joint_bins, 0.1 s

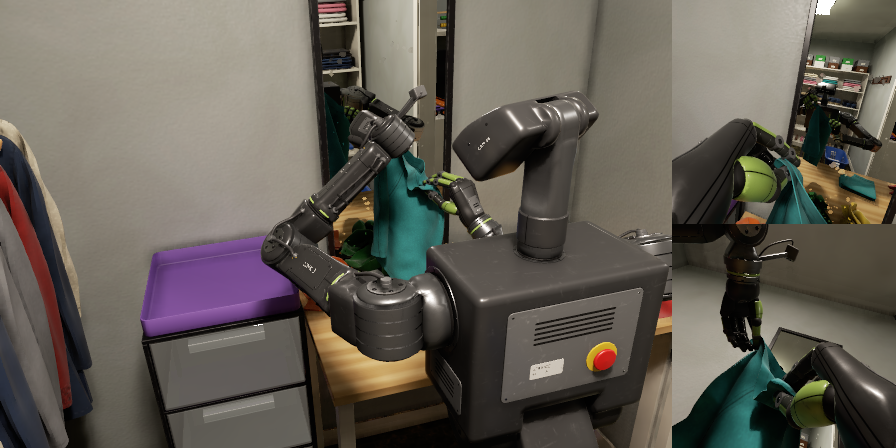R joints 59 43 -76 124 -66 -54 114, 505 -39 1170, 88 47 2, -2 -1 100, 0, tips 18 47 121, 16 59 126, 4 54 125, -13 50 122, -28 52 109. L joints 84 20 -45 111 19 -97 98, 566 55 1293, 70 -48 -53, -71 -58 -41, 0, tips 18 -51 120, 29 -57 126, 3 -50 123, -12 -48 122, -28 -50 109. Torso joints 405. Base. Camera -544 412 1580, 90 -19 -40, -24 -97 -6

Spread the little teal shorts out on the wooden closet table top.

135 134 129 137 156 129 116 0 128 128 128 128 128 128 128 128 128 128 128 128 128 128 128 127 133 129 130 137 133 118 0 128 128 128 128 128 128 128 128 128 128 128 128 128 128 128 127 128 128 128
